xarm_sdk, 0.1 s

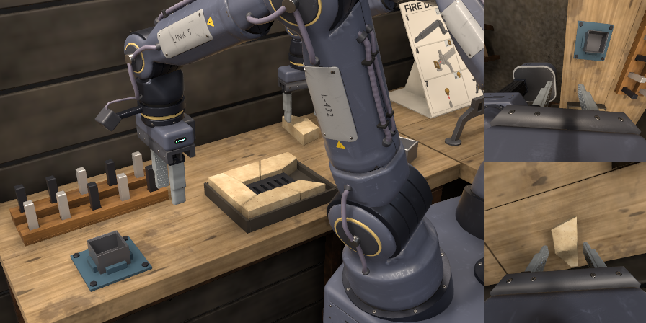R 608 -157 55, -1 0 -100, 27 96 0, 68. L 350 361 163, 0 0 -100, 100 -10 0, 50. Base. Camera -380 748 644, 71 -52 -47, -60 -80 -3
right.set_servo_cartesian([608.0, -156.8, 55.3, -180.0, -0.3, 164.5])
right.set_gripper_position(526)
left.set_servo_cartesian([350.1, 360.5, 163.1, 179.8, 0.0, 84.5])
left.set_gripper_position(385)
base.move(0.0, 0.0, 0.0)

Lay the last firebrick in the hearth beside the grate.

right.set_servo_cartesian([606.9, -156.5, 53.5, -180.0, -0.3, 164.5])
left.set_servo_cartesian([350.3, 360.6, 163.0, 179.8, -0.1, 84.5])
